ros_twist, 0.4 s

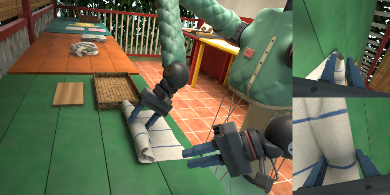R 792 204 840, 52 -1 -85, 85 -3 52, 59. L 743 454 904, 72 -43 -54, 47 -28 84, 22. Camera 986 750 1226, -32 -84 -44, -95 31 11

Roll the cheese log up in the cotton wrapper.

right_twist: {linear: {x: -0.007, y: -0.001, z: -0.001}, angular: {x: -0.01, y: -0.18, z: 0.01}}
right_gripper: {position: 0.056}
left_twist: {linear: {x: 0.000, y: 0.001, z: -0.001}, angular: {x: 0.00, y: 0.00, z: 0.00}}
left_gripper: {position: 0.022}
